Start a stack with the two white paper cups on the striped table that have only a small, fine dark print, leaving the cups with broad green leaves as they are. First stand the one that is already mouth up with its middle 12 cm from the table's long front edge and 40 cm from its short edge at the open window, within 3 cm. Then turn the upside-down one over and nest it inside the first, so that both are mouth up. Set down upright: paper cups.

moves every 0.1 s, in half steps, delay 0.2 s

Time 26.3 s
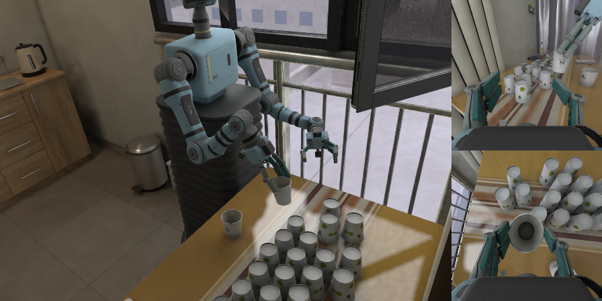C532 R523676483545584470441503419064e461665526 L568684524489501401401506511095e529667618

R399508487503536508500
R399508489505536508500
R401508488504536506500
R415508489502530506500
R437504492502520504500
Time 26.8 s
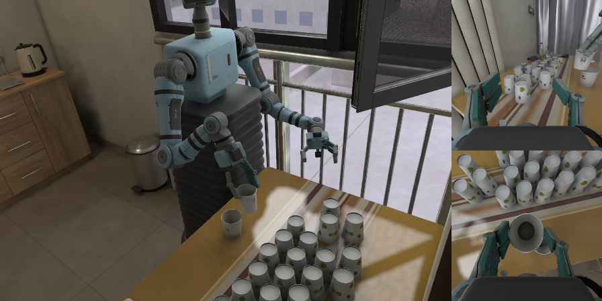C532 R495678478530587460418502443064e435664518 L568684524488501401401506512095e529667618

R462502494502512504500
hold
R498500500500502502500
hold
hold
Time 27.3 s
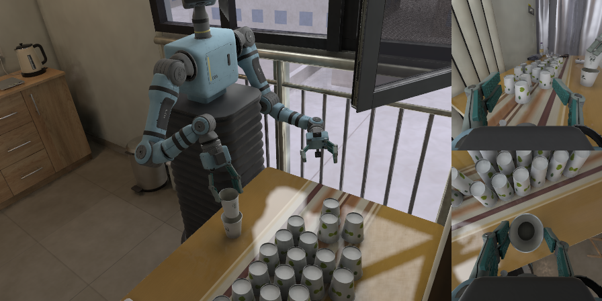C532 R483679477522588458411501455064e418656513 L567684524489501401401506512095e529667618

R498516500502500502500
R498536500502500504500
R498554500502500504500
R498560502
R498556504
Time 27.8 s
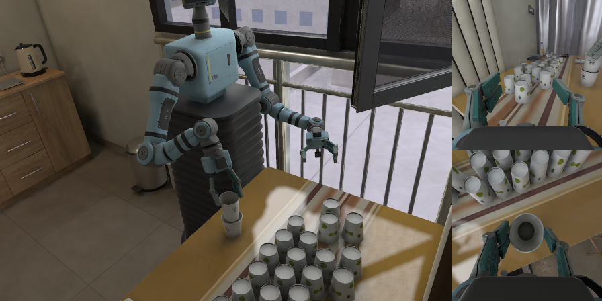C532 R483684476521589458411500455064e419658515 L567684524489501401401506511095e529667618

R500546504500500500500
R500540502
R500530500
R500520500
R500510500500500500529
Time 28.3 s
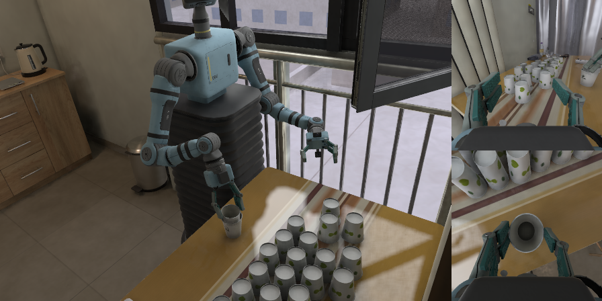C532 R483698477520589459411499455064e419664524 L567684524489501401401506511095e529667618

R498506502500500500500
hold
hold
hold
hold
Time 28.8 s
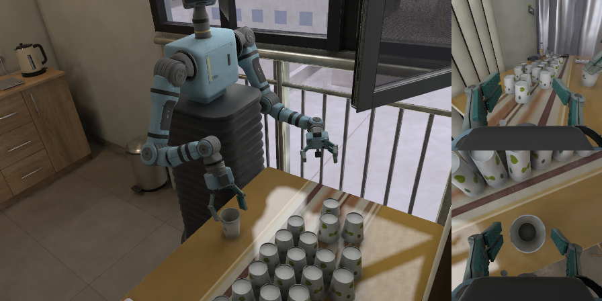C532 R483700477520589459411499455093e419665526 L568684524489501401401506511095e529667618

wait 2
R498486502
R496468506498500498500
R493450512496500498500
R491436517494500498500
R491428517494500498500
